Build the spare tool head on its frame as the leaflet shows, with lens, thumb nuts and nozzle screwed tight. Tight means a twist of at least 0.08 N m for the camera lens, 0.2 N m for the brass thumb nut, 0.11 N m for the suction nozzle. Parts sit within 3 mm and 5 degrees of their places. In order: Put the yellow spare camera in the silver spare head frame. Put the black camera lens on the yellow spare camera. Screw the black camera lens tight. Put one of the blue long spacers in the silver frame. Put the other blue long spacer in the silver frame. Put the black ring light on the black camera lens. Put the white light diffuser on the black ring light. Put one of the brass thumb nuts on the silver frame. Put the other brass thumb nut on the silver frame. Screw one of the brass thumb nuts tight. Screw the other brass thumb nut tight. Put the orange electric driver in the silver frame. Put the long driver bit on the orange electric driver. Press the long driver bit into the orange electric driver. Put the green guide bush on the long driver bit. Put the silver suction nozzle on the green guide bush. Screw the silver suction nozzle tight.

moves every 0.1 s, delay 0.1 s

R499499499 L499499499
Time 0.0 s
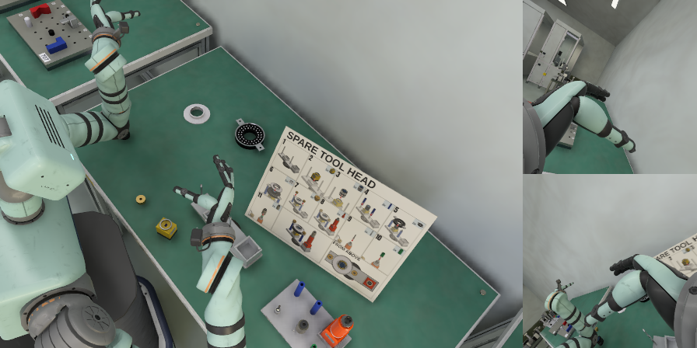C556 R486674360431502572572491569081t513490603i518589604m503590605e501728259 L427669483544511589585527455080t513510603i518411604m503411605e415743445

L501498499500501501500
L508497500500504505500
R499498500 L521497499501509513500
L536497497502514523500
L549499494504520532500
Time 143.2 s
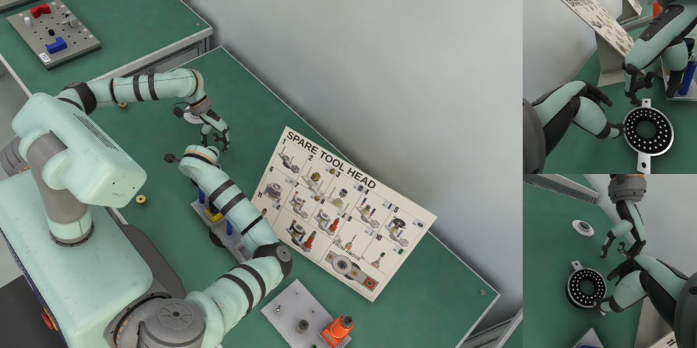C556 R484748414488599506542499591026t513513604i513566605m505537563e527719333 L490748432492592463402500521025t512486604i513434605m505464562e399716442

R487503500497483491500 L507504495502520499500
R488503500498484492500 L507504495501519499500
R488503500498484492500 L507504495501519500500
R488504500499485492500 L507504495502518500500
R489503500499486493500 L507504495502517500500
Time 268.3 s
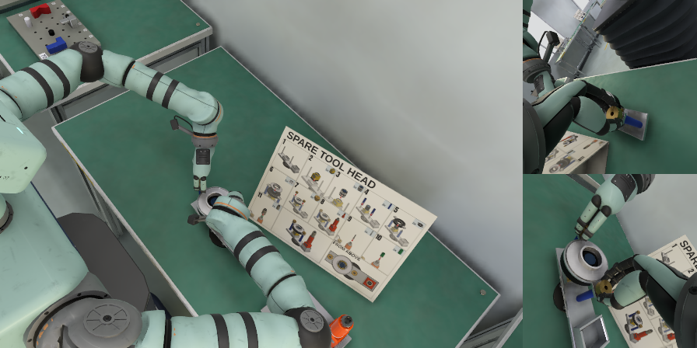C556 R504737371500600499527501596017t511523604i521553606m505551605e533676285 L483737394501600500496500600018t513477604i520447605m505446605e417674432

Rt511529488i496484493m500491496 L499499498501511500500
L498498500501512500500t506484495m500508497e511498494
L497498501501511500500t515492499i498508497m500505498
L497499502500506500500t514495499i498509496m499505497
Lt514491498i498510496m499506497
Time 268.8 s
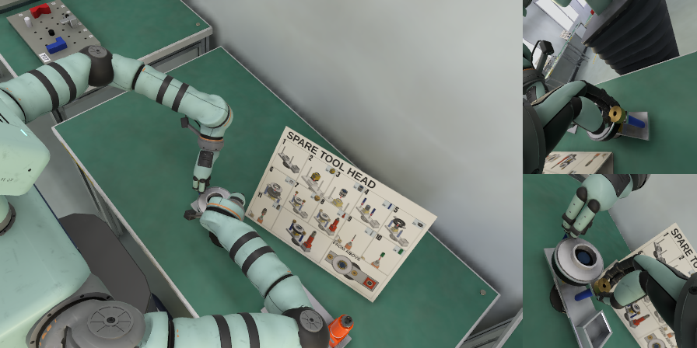C556 R505737371500600501538500592016t512524604i521554606m506550604e533678286 L484737393500600500516500599000t500463598i520448605m505452603e422674429

Rt510527488i497481493 L495499503t513490496i498512496m499505497
Lt512486495i498515495m500508497
L497498501500500500500i498516495m500508497
Lt512486495
L496499502t512485494i497516494m500509496
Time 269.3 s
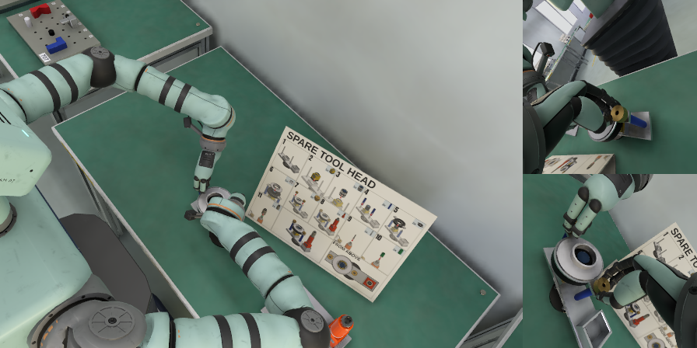C556 R505737371500600500539500592015t513524604i522555606m506549604e533678286 L485737393500600499518501598000t503462599i521450605m505455603e422674429

hold
Lt510488495i496515494m499512495
Ri495480492m499493497
R495498502499506500500 Lt509492497i498512495m497509495
R495498502499515500500 Lt508506502i501502499m498500499
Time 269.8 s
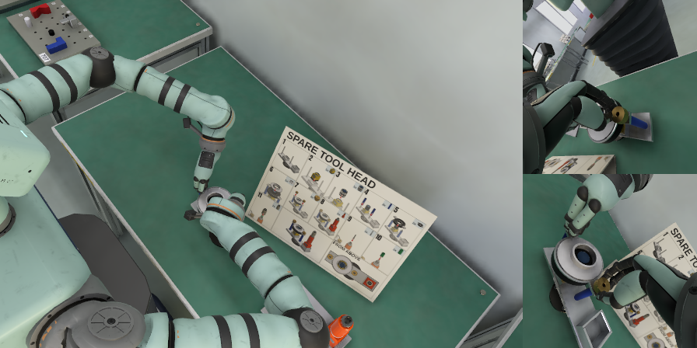C556 R505737371500600500540500592015t513524604i523555606m505548604e533678286 L485737392500600499518501598000t505459599i518452605m508454604e422674429

R495498502500521501500 Lt506520505i501491500m498488501
R496498502500523500500t511527488i494480492m500495498 Lt505524505i501488500m499485501
R496498502500524500500 Lt507528506i500487500
R497498503500523500500 Lt509531506i500493501
R497498503499517500500t514526488i493479491 Lt511534506i499498500m500498500
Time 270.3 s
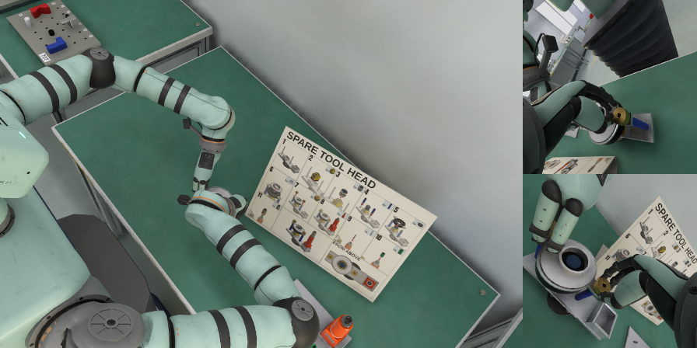C556 R505737370499600501572500569013t510526603i524554606m505548604e530683292 L485737392501600499519501598011t506463599i520440605m506439605e423674429

R496498504499508500500 Lt514534505m499501500
Lt516531503i500501500
Rt516527488m500498499 Lt505505500
Rt507525490i497485495m500493496 Lt496490500
Lt493485500
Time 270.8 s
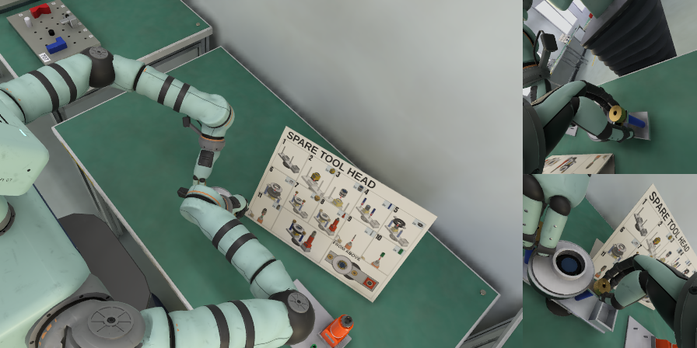C556 R505738370500600500579501561012t509525603i521554605m505547604e529684295 L484737394500600499518501598044t519497604i520439606m505440605e422674429

Lt495488500
L497499501501500500500t498493500
R496497503
hold
Rt512521491i497485494m499493495
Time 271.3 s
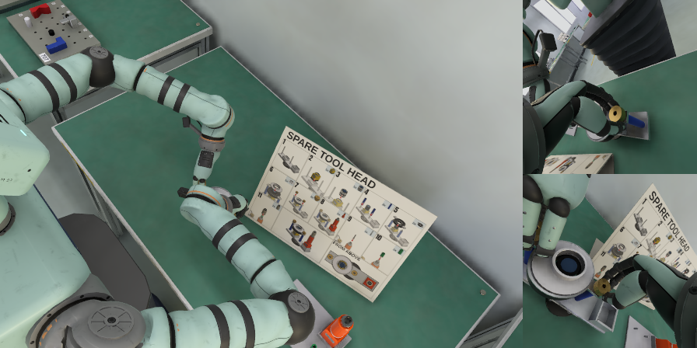C556 R505738370500600500579500561008t505529602i521553605m505546604e529684296 L484737393500600500518500598030t513483605i520440606m505440605e422674429

hold
R498498501
hold
hold
Rt513520492i497484494m501495498
R499498500
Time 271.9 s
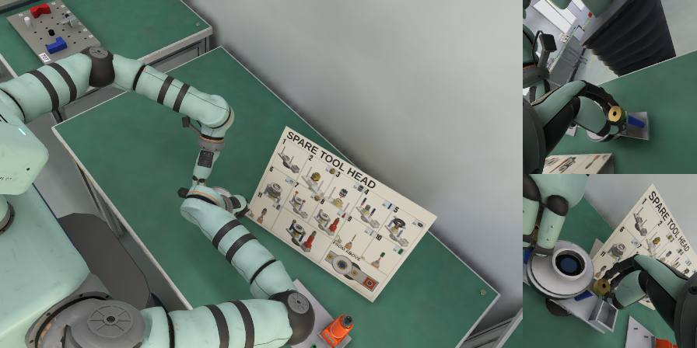C556 R505738370500600500579500561007t505529602i521553605m504545602e529684295 L484737394500600500518500598030t513482605i520440606m505440605e422674429

hold
Rt513521492i495484494
hold
Rt512519492i496485494m500497498
Rt505509498i499493498m500499500
R497499502t499499500i501500500m500502501 L498498501
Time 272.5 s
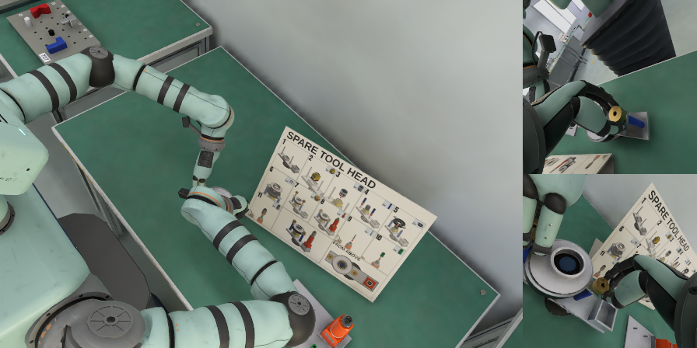C556 R505738370500600500579500561006t507529602i520553605m505542601e529684294 L484737393500600500518500598030t513483605i520440606m505440605e422674429

Rt499498500i501501500m500503501
Rt500498500i501501500m500504501
Rt501498500i501502500m500505501
Rt501496500i501503500m500507502
Rt504491501i500508499m501516503
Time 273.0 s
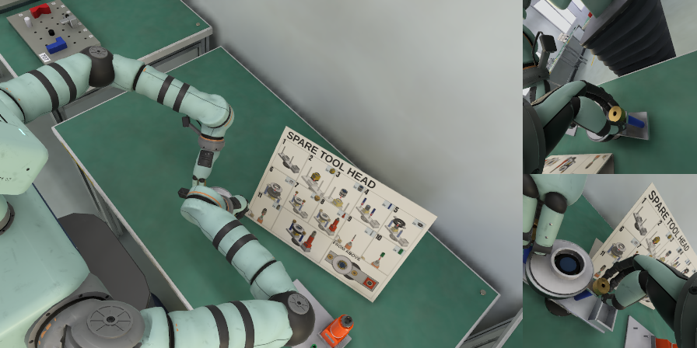C556 R505738370500600500579500561011t505527603i522555606m505544602e529684295 L484737394500600500518500598030t513482605i520440606m505440605e422674429

Rt507490501i499505499m501517502
Rt509491502i498503500m501513502
Rt504497501m500504501
Rt501501501
Ri499499500m500498500
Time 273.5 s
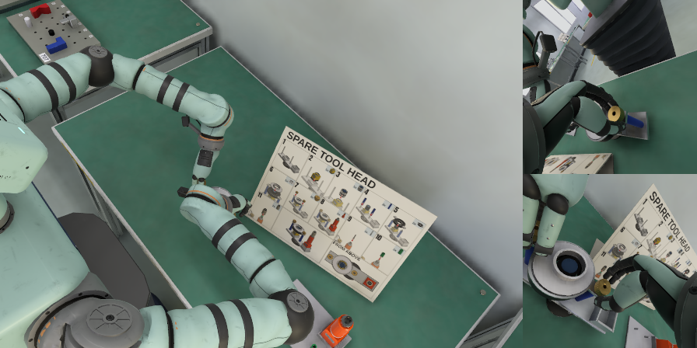C556 R505738371499600500579501561034t513515604i521561605m506563605e529684295 L484737394500600500518500598030t513482605i520440606m505440605e422674429

Rt500502500
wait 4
R498498500
hold
hold
R498498500
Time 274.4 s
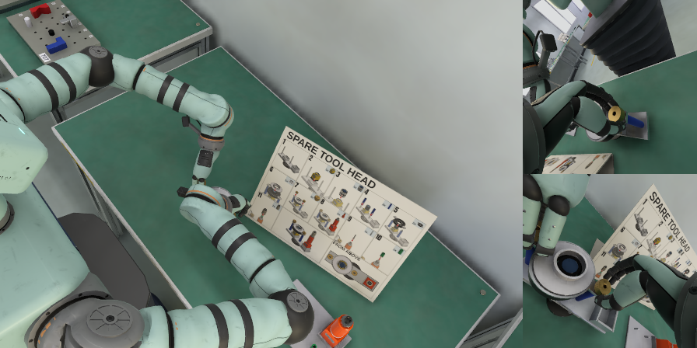C556 R504738371499600500579501561030t513518604i520561605m506561605e529684295 L484737394500600500518500598030t513482605i520440606m505440605e422674429

R497497501500497500500
R497497501500492500500
R498498500500487500500
R499499499500479500500
R499499499501472500500
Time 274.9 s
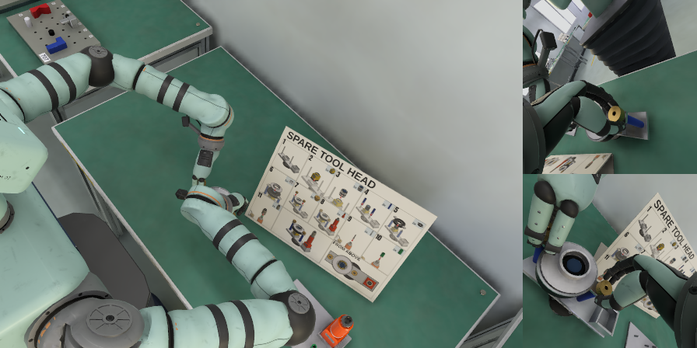C556 R504737371500600499572501570030t513518604i520561605m506561605e529683294 L484737394500600500518500598030t513482605i520440606m505440605e422674429

R499498499501472500500
R500498499500476500500
R500499499500485500500
hold
hold
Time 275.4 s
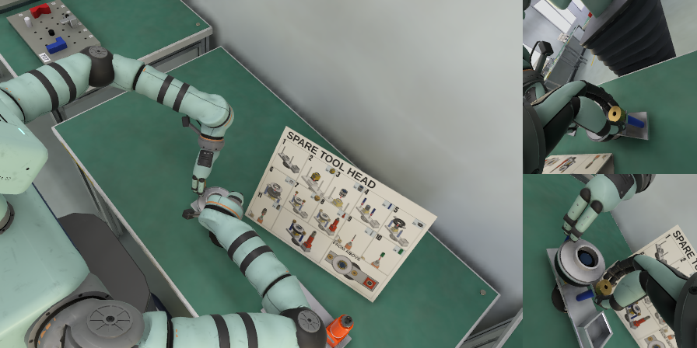C556 R504737371500600500536500593030t513518604i520560605m506561605e532679286 L484737394500600500518500598030t513482605i520440606m505440605e422674429

hold
Rt500504500i500495500m500495500
hold
Rt500504500i500495500m500495500
Rt500504500i500495500m500495500
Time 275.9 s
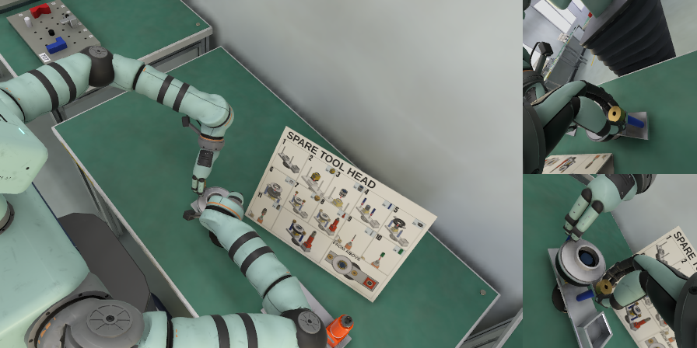C556 R504737371500600500535500594024t513521604i520557605m506557605e532679286 L484737394500600500518500598030t513482605i520440606m505440605e422674429

Rt500499500i500499500m500495500
Rt500501500i500498500m500499500
Rt501511497i499494498m499496498
Rt502522493i498489497m499492496
hold
Rt502521493i498489496m500491496
R499498500500502500500i498488496e500498503
R499498500500507500500e500500505
R499498500500510500500t503521492m500491496
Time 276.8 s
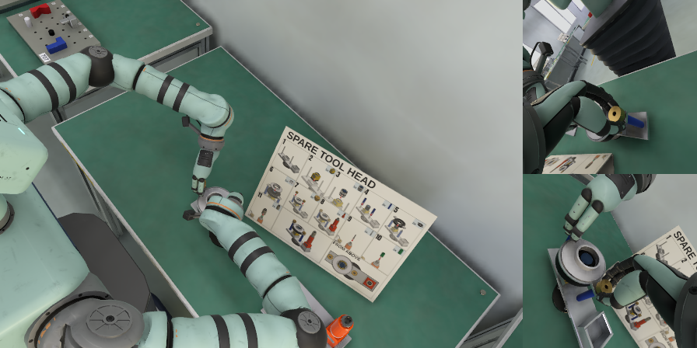C556 R504737371500600500537500593019t512523604i520555605m505554605e532679286 L484737394500600500518500598030t513482605i520440606m505440605e422674429

R499498500500510500500t503522492m500490496
R499498500500510500500t504522492i498488496
R499498500500511500500t506525491i498486496m499489496
R500498500500511500500t507527489i498485495m499487495
R500498500500511499500i498486495
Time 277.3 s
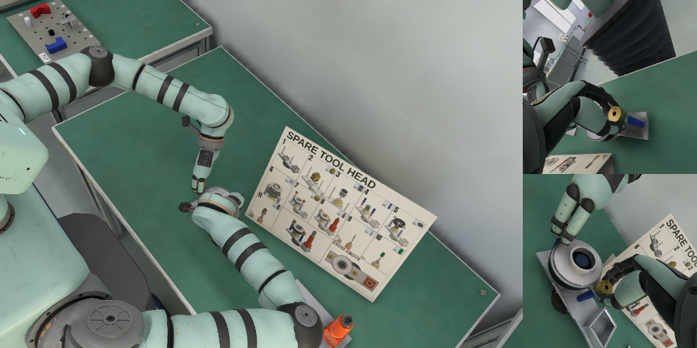C556 R504737371499600500554501584018t509523604i520554605m506554605e531681289 L484737394500600500518500598030t513482605i520440606m505440605e422674429

R499498500500511499500t508528489
R499498499500511500500t510528489
R499498499500511500500
R500498499500510500500
R499498499500508500500
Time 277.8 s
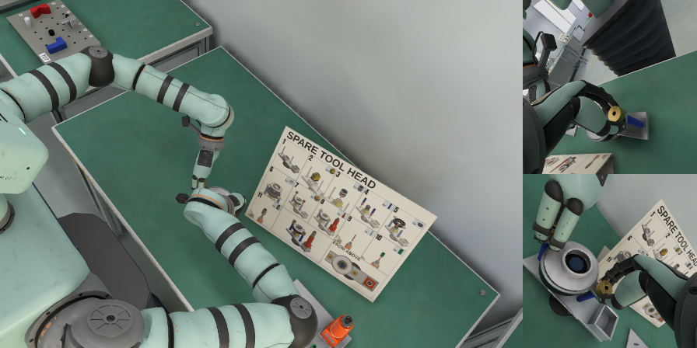C556 R504737371500600500570500572017t507524604i520553605m506553605e530684293 L484737394500600500518500598030t513482605i520440606m505440605e422674429

Rt513528489m498488494
hold
Rt514527489m499488494
hold
Rt508514496i498493498m500494498 L498499500t500502500i500498500m500498500
Rt499500500i500499500m499500500 L497499501
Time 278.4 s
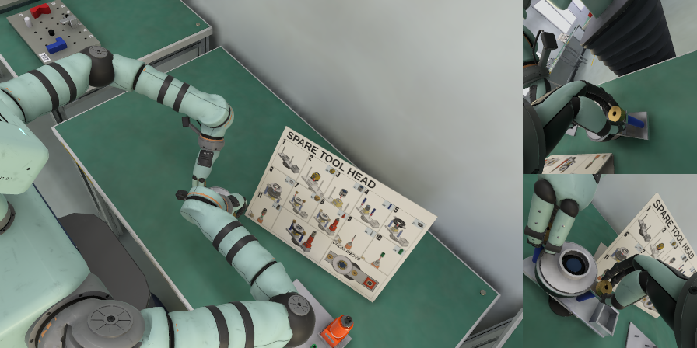C556 R504737371500600500574500567016t507524604i521553605m504552604e529684294 L484737394500600500518500598030t513482605i520440606m505440605e422674429

R499497500t500499500i500501500m500501500 L497498501
R499497500t500499500i500501500m500502500
R499497500t501498500i500502500m500502500 L499497500
R499497499t501498500i500503500m500503500 L499497500
R499496499t504493500i500507500m500508500 L499496500
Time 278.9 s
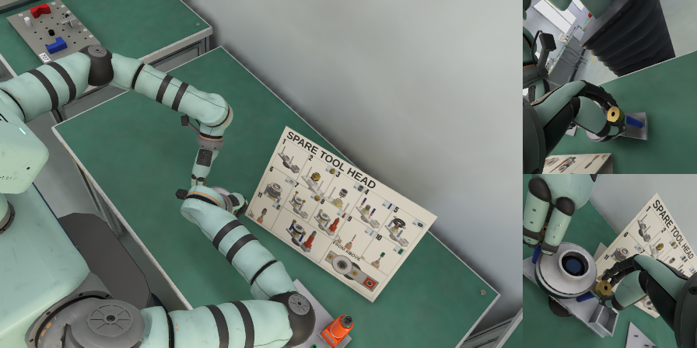C556 R504737371500600500574500567021t506521604i521555605m504555605e529684294 L483737394500600500518500598034t513484605i520438606m505438605e422673429

R499495500t505494500i499506500m501507500 L499495499
R499492500t505496500 L499492499
R499488499 L499489500
R499488499 L499488500
R499491499 L499491499
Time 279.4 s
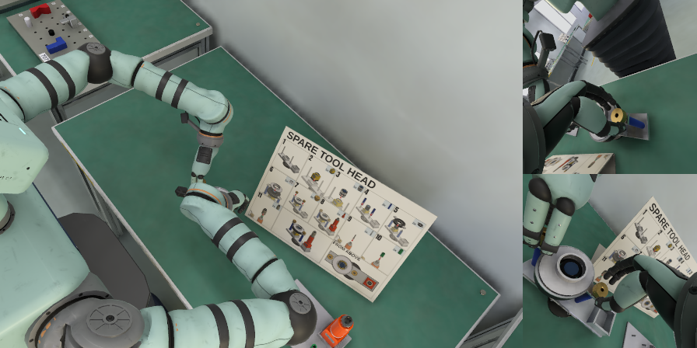C556 R504734371500600500574500567034t511516604i520562606m505562605e530682294 L483734394500600500518500598034t513484605i520438606m505438605e421672430

R499494499 L499495499
Rt501500501 L499497499
hold
hold
hold
Re497507499
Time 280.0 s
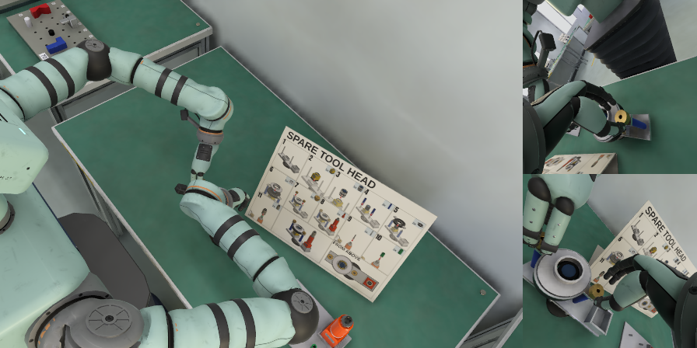C556 R504732371500600500574500567034t512515605i520562606m505562605e530681295 L483732394500600500518500598034t513484605i520438606m505438605e421670430

Re492524495
Re486537492
Re481542492
Re477542493
Re478535496
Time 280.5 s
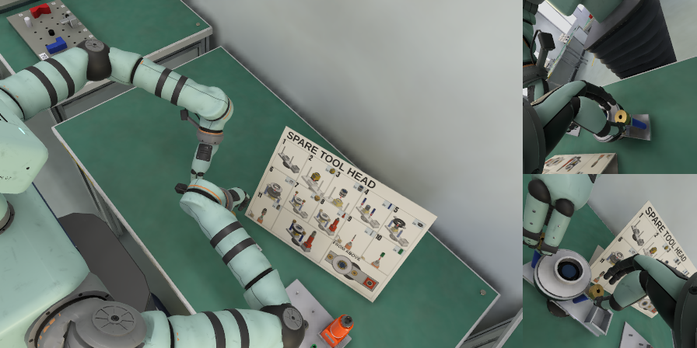C556 R504731371499600500574501567034t513516605i520562606m505562605e525695291 L483732394500600500518500598034t513484605i520438606m505438605e421670430

hold
hold
hold
R500494499t500498500i500503500m501503501 L499494500
R500487499t500493500i500507500m501507501 L497489500500498500500
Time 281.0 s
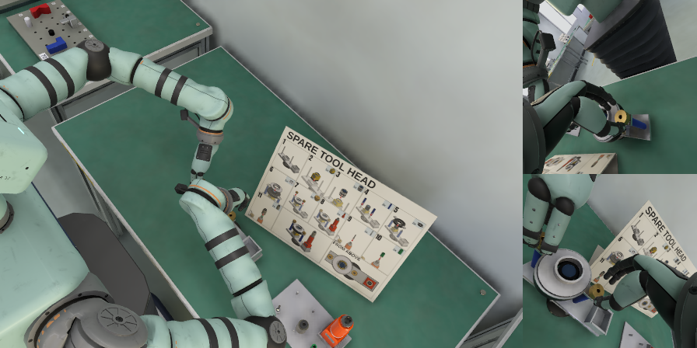C556 R504731371499600500574501567034t513516605i520562606m505562605e519704290 L483732394500600500518500598034t513484605i520438606m505438605e421670430

R499477499i500507500m500507500 L493485502500494500500
R499470499 L489484505500488500500
R500471498 L484486508500482500500
R502476496499498499500 L480489510500477500500
R506482489498493498500 L476492512500473500500e458489516
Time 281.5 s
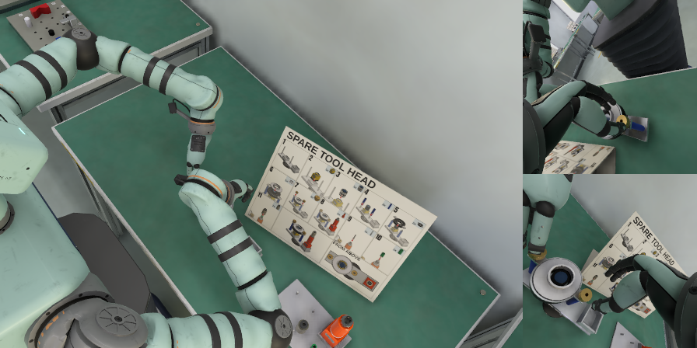C556 R504720371499600500574500567048t512509605i520569606m505569605e522699293 L479725397500600501500499600034t513484605i520438606m505438605e413666435

R512487482498488497500 L474495513499470500500e454487514
R516491476497486497500e507497468 L474496514499469500500
R518494473497484497500 L475496514500469500500
R519496472497483496500 L477496516500469500500
R519497472497483496500 L479497518499469500500
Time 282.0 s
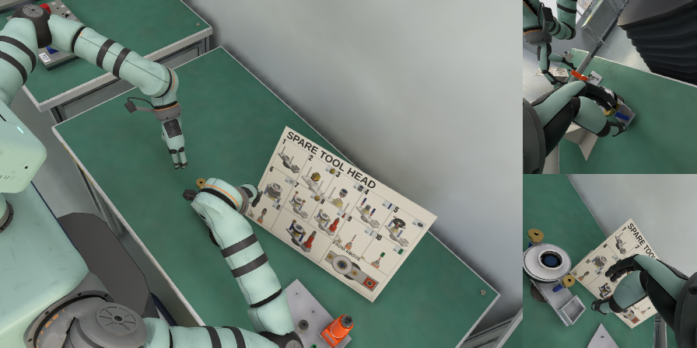C556 R511714361505600497558500582048t513509605i520569606m505570605e526695280 L465723404500600501447500585034t513484605i520438606m505438605e387659442

R519498472497483496500 L483498522499469499500
R519499473498483495500 L488498525498470498500
R519499473498483495500e493496461 L492496528496471496500
R519499472498483495500 L495495531494471493500
R518500472499483495500 L496495532494471490500
